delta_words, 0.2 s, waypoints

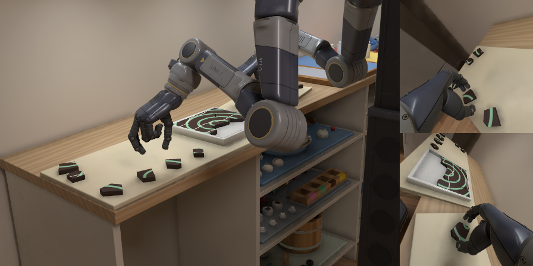R 143 487 1694, -2 100 0, -92 -2 -39, 55, tips 15 12 124, 24 82 126, 7 82 126, -10 40 66, -21 39 60. L -127 451 1182, -1 100 0, 94 1 34, 42, tips 15 -18 124, 24 -75 125, 7 -75 125, -10 -40 66, -22 -39 59. Base. Camera 532, -1 34 94, 100 4 0

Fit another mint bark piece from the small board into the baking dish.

R right 0 open 1t500499500i500500500m500500500r500500501l500500500 L left 15 down 14 near 26 tipaway 0 open 1t500500500i500500500m500500500r499500499l500500500 B500500500
